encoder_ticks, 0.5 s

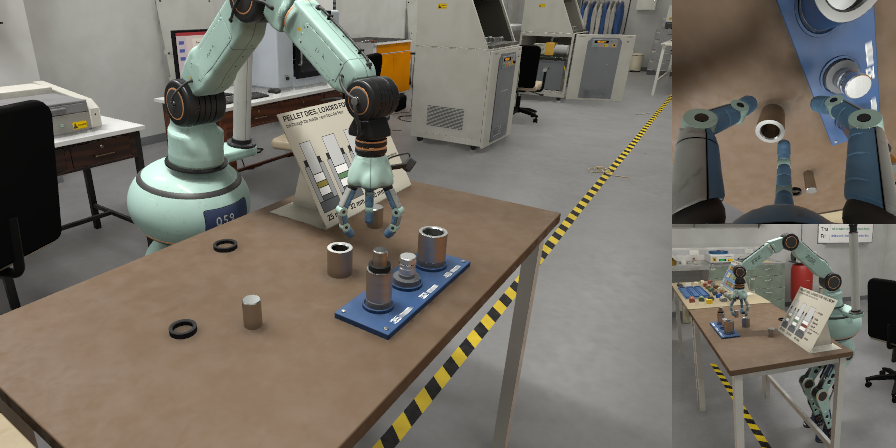R joints 6 36 82 1 54 49, 563 -56 104, 0 1 -100, 57 -82 0, 69, tips 0 -43 147, 37 21 146, -37 21 147. Torso joints 282. Base. Camera 1091 -843 511, -56 73 -39, 79 61 0
2113,2458,2981,2065,2668,2600,69,0,-43,147,37,21,146,-37,21,147,282,0,0,2048

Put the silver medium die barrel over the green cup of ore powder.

2161,2426,3083,2071,2601,2547,69,0,-44,147,37,21,147,-37,21,147,282,0,0,2048
